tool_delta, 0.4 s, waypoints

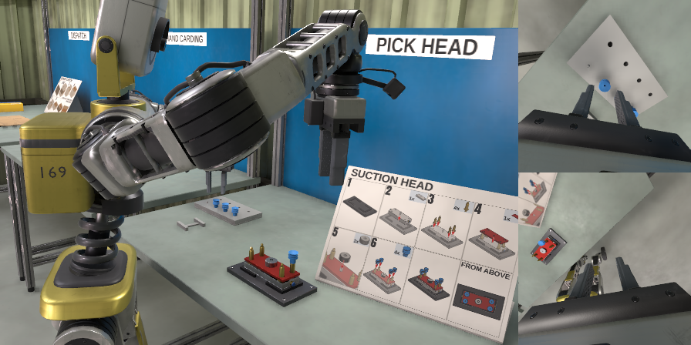R 118 190 686, 0 100 0, 20 0 -98, 40. L -129 482 1480, 0 100 0, 98 0 -22, 38. Base. Camera 563, 1 27 96, 100 -3 0

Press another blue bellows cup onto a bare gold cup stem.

R500500500500500501500 L500500511500500501500 B500500500
